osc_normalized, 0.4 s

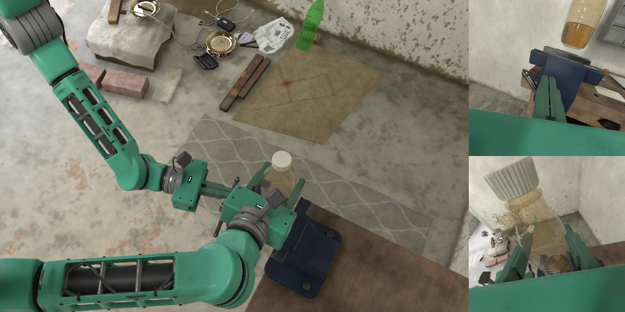R 467 17 273, 39 86 -31, 91 -42 -1, 58. L 386 52 92, 98 -18 0, -18 -98 0, 0. Base. Camera 400 -355 986, -3 49 -87, 100 7 0

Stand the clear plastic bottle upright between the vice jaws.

[0.000, 0.000, 0.000, 0.000, 0.000, 0.000, 0.07, 0.037, 0.089, -0.122, 0.000, 0.000, 0.000, 1.00, 0.000, 0.000, 0.000]
